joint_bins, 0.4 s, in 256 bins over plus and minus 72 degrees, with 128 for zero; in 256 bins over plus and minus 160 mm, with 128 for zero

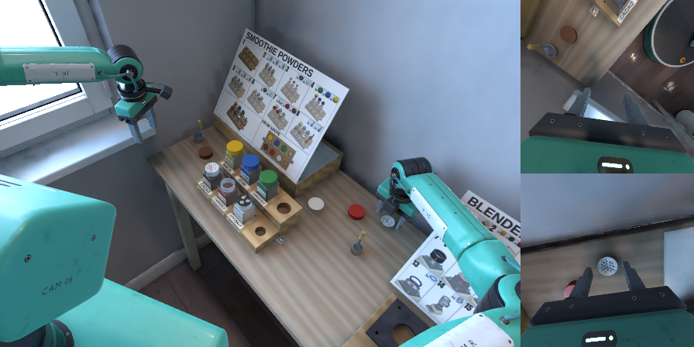R joints 80 47 -95 74 -98 73 -122, 706 -387 831, 9 -5 -99, -49 -87 0, 57. L joints 116 49 -124 96 -74 75 130, 615 328 991, 0 0 -100, -100 -1 0, 62. Torso joints 616. Base. Camera 64 -219 1624, 62 22 -75, 36 -93 2

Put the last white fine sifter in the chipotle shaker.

126 127 127 126 127 125 128 122 127 128 128 128 128 127 128 143 131 128 128 128
